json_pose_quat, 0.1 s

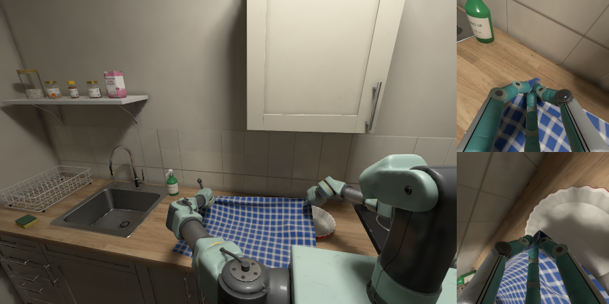R 769 0 138, 63 22 -75, -73 -17 -66, 1, tips 0 -8 148, 3 6 148, -9 7 149. L 752 566 115, 80 32 -50, 59 -51 62, 4, tips 0 7 147, 11 -6 147, -8 -7 147. Camera -209 175 786, 90 23 -37, 23 -97 -3
{"right": {"position": [0.769, 0.000, 0.138], "rotation": [0.298, -0.739, 0.571, -0.195], "gripper": 0.001, "thumb": [0.000, -0.008, 0.148], "index": [0.003, 0.006, 0.148], "middle": [-0.009, 0.007, 0.149]}, "left": {"position": [0.752, 0.566, 0.115], "rotation": [0.104, 0.720, 0.482, 0.487], "gripper": 0.004, "thumb": [0.000, 0.007, 0.147], "index": [0.011, -0.006, 0.147], "middle": [-0.008, -0.007, 0.147]}}

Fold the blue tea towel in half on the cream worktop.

{"right": {"position": [0.724, -0.011, 0.163], "rotation": [0.254, -0.733, 0.593, -0.216], "gripper": 0.011, "thumb": [0.000, 0.010, 0.139], "index": [-0.016, -0.009, 0.134], "middle": [0.011, -0.006, 0.135]}, "left": {"position": [0.730, 0.557, 0.148], "rotation": [0.122, 0.753, 0.461, 0.454], "gripper": 0.002, "thumb": [0.000, -0.008, 0.139], "index": [-0.007, 0.004, 0.135], "middle": [0.009, 0.005, 0.135]}}
